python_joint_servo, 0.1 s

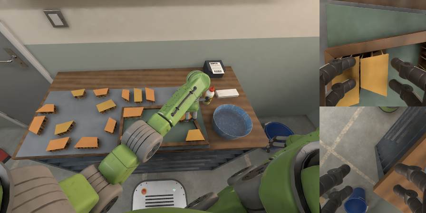R joints 66 -35 96 53 117 152 9, 229 -528 109, 0 0 -100, 75 66 0, 64, tips 18 -40 147, 18 40 147, -18 40 147, -18 -40 146. L joints -43 19 63 17 42 -123 90, 470 -170 69, 0 0 -100, -100 -7 0, 51, tips 18 33 146, 18 -33 146, -18 -35 146, -18 34 146. Torso joints 750. Base. Head -3 56. Camera 103 -6 704, 56 -2 -83, -5 -100 0
right.servo_j([1.151, -0.613, 1.683, 0.923, 2.036, 2.652, 0.163])
right.gripper.move(0.064)
right.move_thumb(0.018, -0.040, 0.147)
right.move_index(0.018, 0.040, 0.147)
right.move_middle(-0.018, 0.040, 0.147)
right.move_ring(-0.018, -0.040, 0.146)
left.servo_j([-0.756, 0.329, 1.102, 0.298, 0.738, -2.139, 1.568])
left.gripper.move(0.051)
left.move_thumb(0.018, 0.033, 0.146)
left.move_index(0.018, -0.033, 0.146)
left.move_middle(-0.018, -0.035, 0.146)
left.move_ring(-0.018, 0.034, 0.146)
torso.move(0.750)
base.move(0.000, 0.000, 0.000)
head.move(-0.046, 0.980)

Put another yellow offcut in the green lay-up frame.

right.servo_j([1.151, -0.612, 1.683, 0.923, 2.036, 2.652, 0.164])
right.move_index(0.018, 0.039, 0.147)
right.move_middle(-0.018, 0.039, 0.147)
left.servo_j([-0.756, 0.332, 1.105, 0.295, 0.741, -2.143, 1.570])
left.move_thumb(0.018, 0.034, 0.146)
left.move_index(0.018, -0.034, 0.146)
left.move_middle(-0.018, -0.037, 0.147)
left.move_ring(-0.018, 0.035, 0.146)
